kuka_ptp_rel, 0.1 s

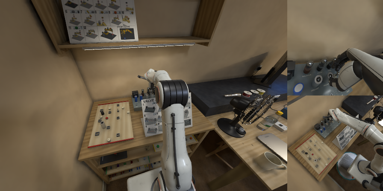R joints 10 29 83 -44 40 47, 794 -177 979, 11 1 -99, 72 -69 8, 36, tips 21 38 177, 33 95 178, 9 94 178, -14 57 93, -30 55 85. Torso joints 465. Base. Camera 26 133 1545, 77 -21 -61, -27 -96 0

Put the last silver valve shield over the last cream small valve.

PTP_REL {A1 -0.25, A2 -0.51, A3 0.64, A4 -0.30, A5 0.03, A6 0.46}
GRIP(39.1)
SET_thumb({thumb_x 0.9, thumb_y -3.1, thumb_z 0.0})
SET_index({index_x 0.0, index_y 3.2, index_z 1.1})
SET_middle({middle_x 0.0, middle_y 3.1, middle_z 0.0})
